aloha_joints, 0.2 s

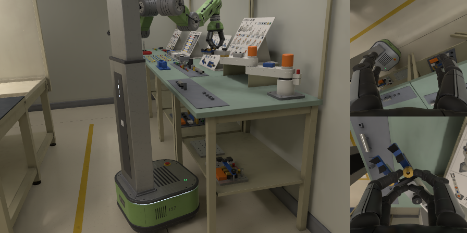R joints -28 -11 60 66 101 165 144, 439 -25 1020, -2 -8 -100, 97 -23 0, 19, tips 18 -18 147, 18 17 147, -18 7 143, -18 -7 143. L joints 100 -18 47 89 105 165 -128, 22 539 992, 0 0 -100, 68 73 0, 126, tips 18 74 147, 18 -74 147, -18 -74 147, -18 74 147. Torso joints 836. Base. Camera -643 -1604 1196, 42 85 -30, 89 -46 -4
[1.745, -0.318, 0.820, 1.560, 1.831, 2.880, -2.241, 1.00, 0.018, 0.074, 0.147, 0.018, -0.074, 0.147, -0.018, -0.074, 0.147, -0.018, 0.074, 0.147, -0.485, -0.188, 1.047, 1.151, 1.757, 2.880, 2.509, 0.15, 0.018, -0.018, 0.147, 0.018, 0.017, 0.147, -0.018, 0.007, 0.143, -0.018, -0.007, 0.143, 0.836, 0.000, 0.000, 0.000]

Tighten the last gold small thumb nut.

[1.745, -0.318, 0.820, 1.560, 1.831, 2.880, -2.241, 1.00, 0.018, 0.074, 0.147, 0.018, -0.074, 0.147, -0.018, -0.074, 0.147, -0.018, 0.074, 0.147, -0.484, -0.203, 1.094, 1.120, 1.756, 2.879, 2.486, 0.17, 0.018, -0.018, 0.147, 0.018, 0.018, 0.146, -0.018, 0.008, 0.143, -0.018, -0.008, 0.143, 0.836, 0.000, 0.000, 0.000]
